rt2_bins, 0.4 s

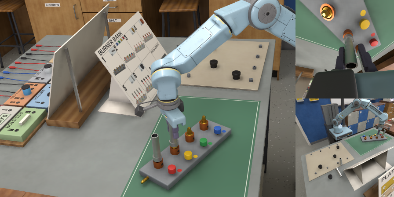R 580 330 111, 0 0 -100, -61 79 0, 31. Base. Camera 261 1320 860, 31 -80 -52, -95 -30 -11

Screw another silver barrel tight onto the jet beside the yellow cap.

0 131 129 129 128 128 171 147 128 128 128
